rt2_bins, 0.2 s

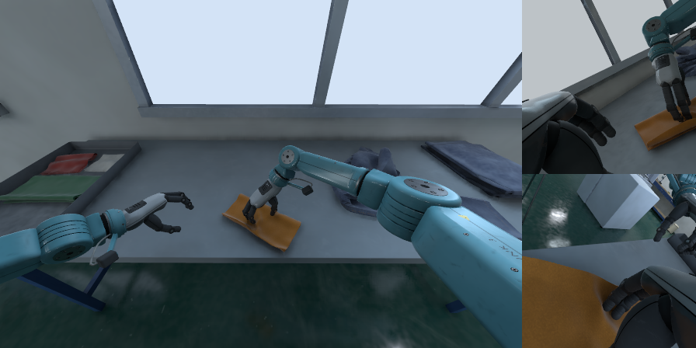R 539 -5 17, 0 -1 -100, -38 93 -1, 55, tips 16 10 125, 21 81 125, 4 80 125. L 483 224 88, 26 -49 -83, -81 36 -46, 51, tips 15 -14 125, 21 -80 125, 4 -80 126. Base. Head 0 40. Camera 182 0 501, 77 0 -64, 0 -100 0

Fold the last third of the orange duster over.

0 123 128 128 129 129 154 112 128 128 128 128 128 128 128 128 128 128 128 128 128 128 128 120 128 128 128 128 128 128 128 128 128 128 128 128 128 128
